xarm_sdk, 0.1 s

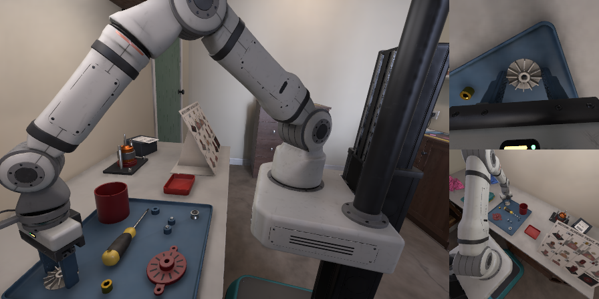R 511 379 796, 0 0 -100, 98 -22 0, 55. Base. Camera 156 613 1164, 19 -93 -31, -97 -22 6
arm.set_servo_cartesian([510.8, 379.0, 796.0, 179.9, 0.2, 77.4])
arm.set_gripper_position(427)
base.move(0.0, 0.0, 0.0)

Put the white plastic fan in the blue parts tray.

arm.set_servo_cartesian([510.7, 378.8, 795.7, 179.9, 0.2, 77.4])
arm.set_gripper_position(502)
